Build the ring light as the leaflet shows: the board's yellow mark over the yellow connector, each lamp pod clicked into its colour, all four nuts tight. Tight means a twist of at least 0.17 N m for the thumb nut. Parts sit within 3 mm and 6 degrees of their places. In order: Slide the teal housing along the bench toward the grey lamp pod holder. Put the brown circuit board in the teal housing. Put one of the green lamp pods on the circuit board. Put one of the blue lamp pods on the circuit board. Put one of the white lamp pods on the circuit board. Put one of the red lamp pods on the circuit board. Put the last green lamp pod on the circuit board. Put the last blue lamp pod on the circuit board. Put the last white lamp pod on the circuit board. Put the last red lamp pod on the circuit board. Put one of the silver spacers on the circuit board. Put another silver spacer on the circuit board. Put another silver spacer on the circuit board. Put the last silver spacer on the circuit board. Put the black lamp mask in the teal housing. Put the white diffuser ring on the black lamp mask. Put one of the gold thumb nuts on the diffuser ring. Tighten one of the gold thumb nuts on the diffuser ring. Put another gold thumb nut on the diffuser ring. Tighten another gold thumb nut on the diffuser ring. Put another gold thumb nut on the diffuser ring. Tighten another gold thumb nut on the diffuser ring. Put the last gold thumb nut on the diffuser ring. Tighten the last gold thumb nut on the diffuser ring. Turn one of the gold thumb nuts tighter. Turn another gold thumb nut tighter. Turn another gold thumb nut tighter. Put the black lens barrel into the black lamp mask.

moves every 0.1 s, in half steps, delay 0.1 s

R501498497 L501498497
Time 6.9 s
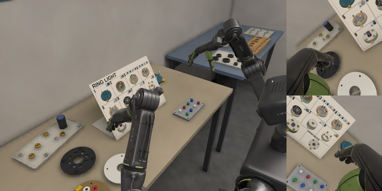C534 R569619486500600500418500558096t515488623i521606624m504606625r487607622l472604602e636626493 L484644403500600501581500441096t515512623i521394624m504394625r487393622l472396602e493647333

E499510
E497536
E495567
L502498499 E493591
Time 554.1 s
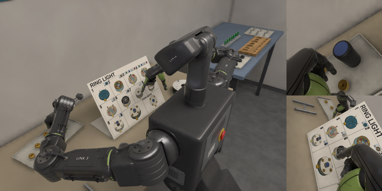C534 R512644478499600499401499486072t515488623i515605624m507544575r490540567l479539559e607616502 L396683452500600501587501451022t515479624i515427625m506456574r490460566l478461560e428639362

L500518497
L500518497e500502500
L500516497
L499512496
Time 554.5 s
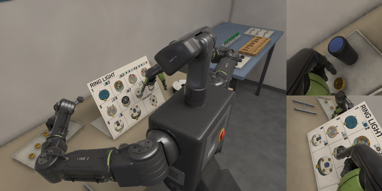C534 R512645478499600499401499485072t515488623i515605624m507544575r490540567l479539559e607616502 L397687452500600501587501451022t515479624i515427625m506456574r490460566l478461560e429641362

L502510496
L502508496
hold
hold
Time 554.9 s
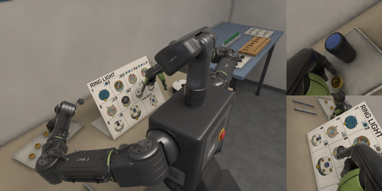C534 R512644478499600499401499486072t515488623i515605624m507544575r490540567l479539559e607617502 L397690452500600501587501451022t515479624i515427625m506456574r490460566l478461560e429642362

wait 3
L499498496
Li499499500
hold
hold
Lt500495500i500505500
hold
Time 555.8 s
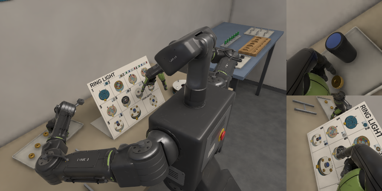C534 R512644478499600499401499485072t515488623i515605624m507544575r490540567l479539559e607617502 L397690451500600501587501451022t515478624i515427626m506456574r490460566l478461560e429642361

Lt500495500i500506500
Lt500496500i500506500
Lt499496500i500506500
Lt500496500i501507500
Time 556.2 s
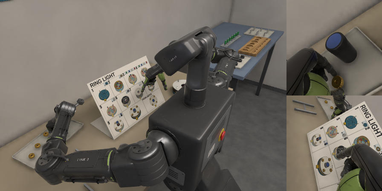C534 R512644478499600499401499485072t515488623i515605624m507544575r490540567l479539559e607617502 L396690451500600501587501451014t515473624i515432626m506456574r490460566l478461560e429642361

Lt500496500i501507500
Lt500499500i500504499
Lt500495499i501508498m500500499r500500499l500499499
Lt500492498i501509497m500500497r500500497l501500497
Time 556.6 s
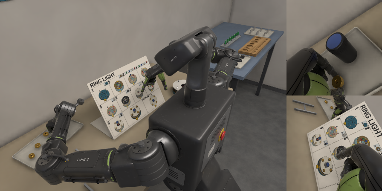C534 R512644478499600499401499485072t515488623i515605624m507544575r490540567l479539559e607617502 L396689451500600501587501451011t515472625i515435626m506456574r490460566l478461560e429642361

Lt501492498l501500497
Lt501491498i501510498m500500497r500500497l501500497
L502496499m500500497r500500497l501500497
L502492499t501493498i501509498m500500497
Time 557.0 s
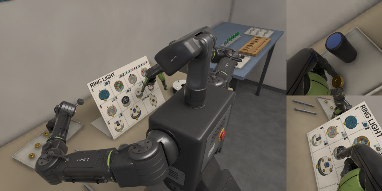C534 R512644478499600499401499486072t515488623i515605624m507544575r490540567l479539559e607617502 L396690451500600501587501451010t515471625i515436626m506456571r490460563l479461556e429642361

L502486499t501495499i501506498m500500497r500499497l500499498
L500482497m500500497
L499484496t501493499m500500499r500498499
L499484498r500499500
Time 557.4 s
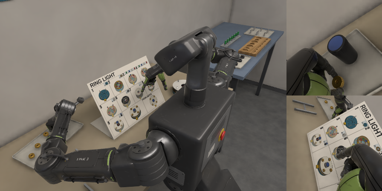C534 R512644478499600499401499486072t515488623i515605624m507544575r490540567l479539559e607617502 L397687451500600501587501451011t515472625i515437626m506456567r490459560l479460554e429641361

L499486498
L500486497
L500490497
hold
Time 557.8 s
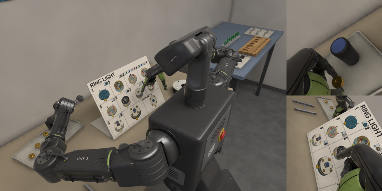C534 R512644478499600499401499486072t515488623i515605624m507544575r490540567l479539559e607617502 L397685451500600501587501451011t515471625i515436626m506456568r490459560l479460554e428640361

hold
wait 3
L502490496
L506482491
L513470481
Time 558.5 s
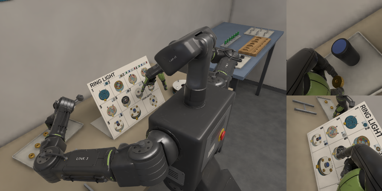C534 R512644478499600499401499486072t515488623i515605624m507544575r490540567l479539559e607617502 L397684451500600501587501451010t515471625i515436626m506456568r490459560l479460554e428639361

L523462471
L532460462
L536464458500502500500
L536474458499514498500
